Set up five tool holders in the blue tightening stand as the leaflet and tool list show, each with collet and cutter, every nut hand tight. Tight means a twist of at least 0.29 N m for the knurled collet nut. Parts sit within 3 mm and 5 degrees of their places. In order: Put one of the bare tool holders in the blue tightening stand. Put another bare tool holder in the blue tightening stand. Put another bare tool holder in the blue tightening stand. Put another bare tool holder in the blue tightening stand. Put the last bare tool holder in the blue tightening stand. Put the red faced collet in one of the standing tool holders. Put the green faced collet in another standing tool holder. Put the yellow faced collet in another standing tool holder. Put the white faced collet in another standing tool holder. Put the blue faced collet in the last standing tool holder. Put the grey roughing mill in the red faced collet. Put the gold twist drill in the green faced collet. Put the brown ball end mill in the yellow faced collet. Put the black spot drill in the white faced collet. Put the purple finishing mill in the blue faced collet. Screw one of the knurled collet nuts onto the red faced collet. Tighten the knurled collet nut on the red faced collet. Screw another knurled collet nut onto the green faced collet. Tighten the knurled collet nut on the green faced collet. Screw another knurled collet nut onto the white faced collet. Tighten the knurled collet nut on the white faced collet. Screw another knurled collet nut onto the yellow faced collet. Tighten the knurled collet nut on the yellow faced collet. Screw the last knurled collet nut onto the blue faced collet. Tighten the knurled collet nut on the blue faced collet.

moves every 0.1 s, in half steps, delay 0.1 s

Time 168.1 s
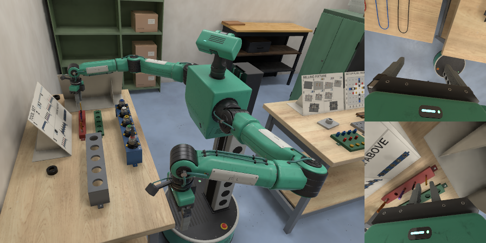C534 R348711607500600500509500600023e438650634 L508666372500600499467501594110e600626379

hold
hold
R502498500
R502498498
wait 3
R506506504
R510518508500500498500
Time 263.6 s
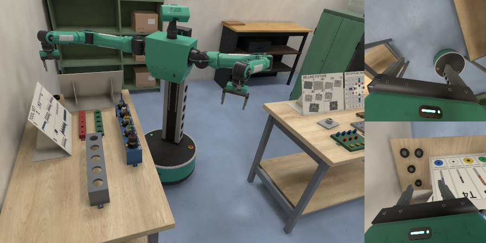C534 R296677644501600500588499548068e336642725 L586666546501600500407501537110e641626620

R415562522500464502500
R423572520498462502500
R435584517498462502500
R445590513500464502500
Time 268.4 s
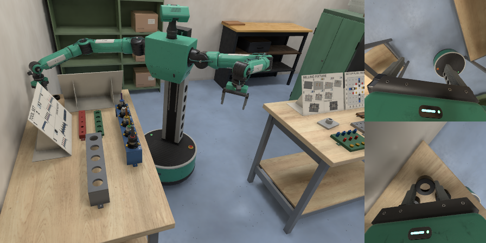C534 R266730653500600500531500595049e335652712 L585666546501600500407501537110e641626620

R516386493500490500500
R525388485500490500500
R529390481500492500500
R539394476500492500500
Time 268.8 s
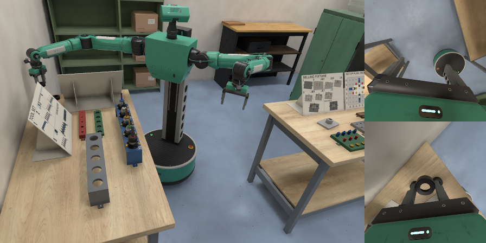C534 R269706651500600500524500597049e335646718 L585666546501600500407501537110e641626620

R547400472500490500500
R556408465500490500500
R564416459500490498500
R574426454500490498500
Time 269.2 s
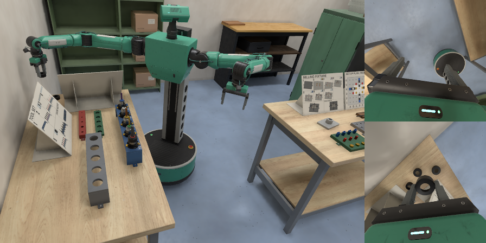C534 R279685645500600499517501599049e335642718 L585666546501600500407501537110e641626620

R581436450500490500500
R585448444500490500500e499486476
R589458442500492500500
R591468441500492498500
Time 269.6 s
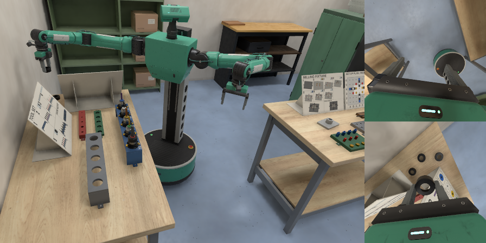C534 R295671634500600500510500600049e334640715 L585666546501600500407501537110e641626620

R593476439500490498500
R595486439500490500500
R595492441498490500500
R595496441498490498500
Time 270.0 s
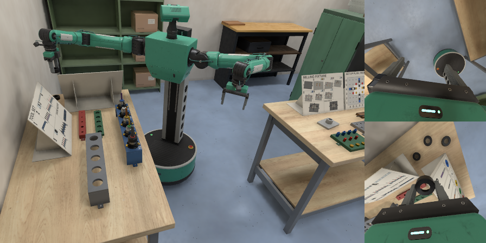C534 R315666620500600500503500600049e334639707 L585666546501600500407501537110e641626620

R593500441500490498500e503492444
R595504439500490500500
R595502439500492500500
R595502439500492500500
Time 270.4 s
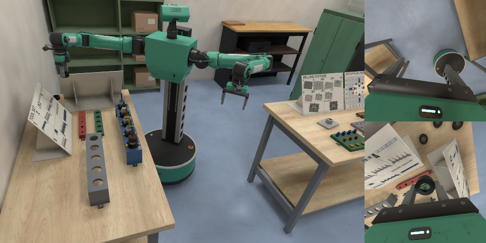C534 R335667607500600500496500600049e335638696 L585666546501600500407501537110e641626620

R593502441498490500500
R593502441498490498500
R593502441500490498500e522494419
R593502439500490500500e526490417
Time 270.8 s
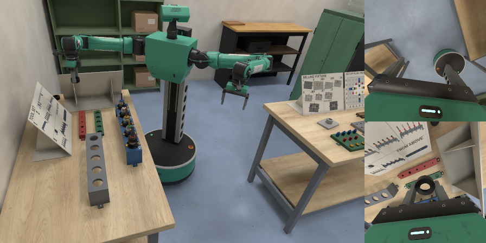C534 R355668593500600500489500599049e337638681 L586666546501600500407501537110e641626620

R593502439498490500500
R593502441498492500500
R593504443500492500500
R593502441500490500500
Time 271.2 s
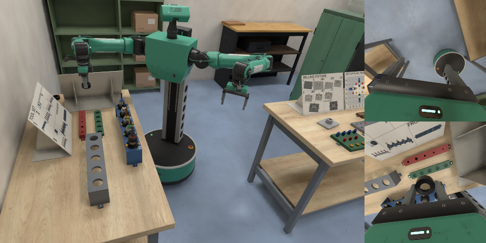C534 R375669579500600500482500598049e343636664 L586666546501600500407501537110e641626620

R593502441498490498500
R593502441498490498500
R593502441498490500500
R593502441500490500500
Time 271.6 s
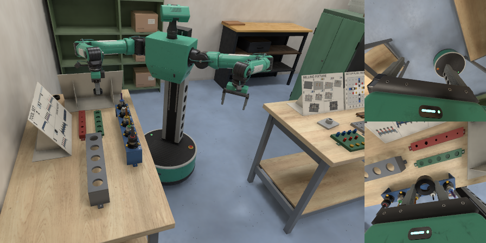C534 R396670566501600500475500597049e354636646 L586666546501600500407501537110e641626620

R591502441500492500500
R591502441498492500500
R591502441498490500500
R593502441498490500500
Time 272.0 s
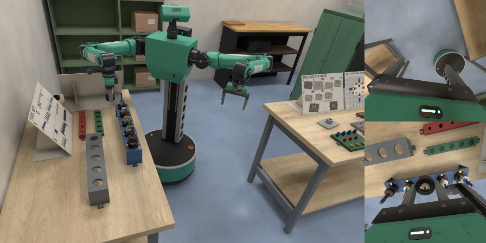C534 R416671552500600500469500595049e369635630 L586666546501600500407501537110e641626620

R591504441498490500500
R587508444498490500500
R579516450498492500500
R550526468498494500500
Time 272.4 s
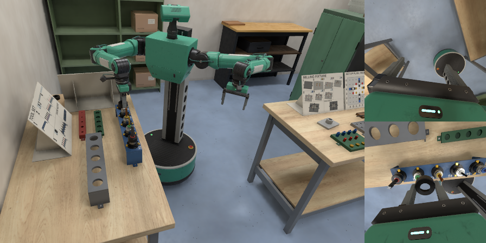C534 R436672538500600500462500592049e388634617 L586666546501600500407501537110e641626620

R519534487498496500500
R500528500
R498516504
hold
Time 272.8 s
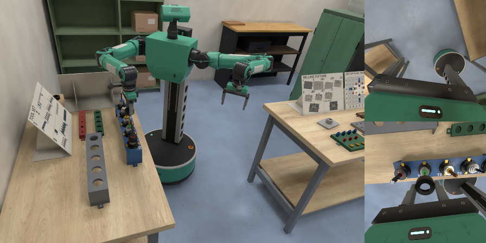C534 R443679534500600500459500591049e395637614 L586666546501600500407501537110e641626620

hold
hold
hold
hold
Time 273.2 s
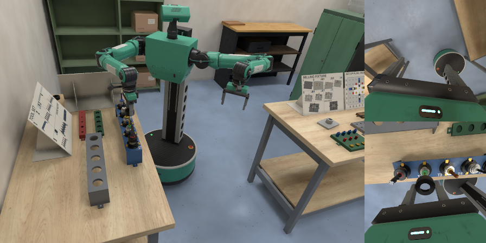C534 R443680534500600499459501591049e395637614 L586666546501600500407501537110e641626620

hold
R496498504
R496498506
hold
hold
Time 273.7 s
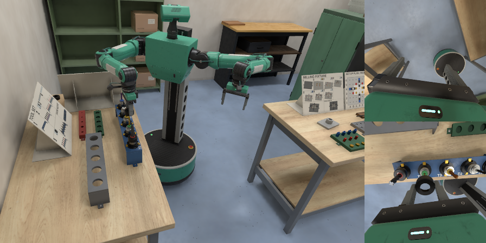C534 R443680534500600499459501591049e395637614 L586666546501600500407501537110e641626620

hold
hold
R498500504
hold
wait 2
